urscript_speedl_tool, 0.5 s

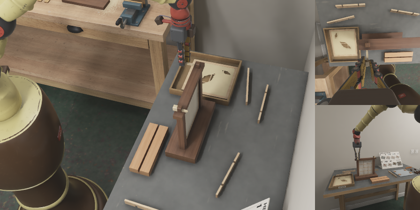R -2 1072 1102, 0 100 0, -34 0 -94, 13. Camera 1355, -7 77 64, 100 9 0

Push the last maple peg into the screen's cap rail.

speedl(in_tool([0.022, 0.003, 0.000, 0.00, 0.00, 0.02]), a=5)
rq_move(234)
